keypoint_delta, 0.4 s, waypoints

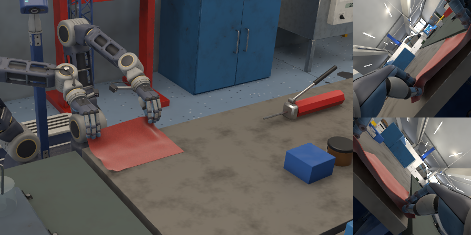R -205 779 1394, 26 88 -39, 48 -47 -74, 0, tips 13 31 106, 18 44 106, 2 42 107, -11 38 102. L -43 777 1501, 22 88 -42, -44 48 76, 0, tips 13 -31 106, 18 -43 105, 3 -41 106, -10 -38 102. Camera 1720, 2 45 89, 100 -5 0

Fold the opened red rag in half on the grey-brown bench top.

R529468455465519553472526542t502526490i498486495m502491495r500500500 L530469455468517551470526548t502478490i498513494m501507496r500500500
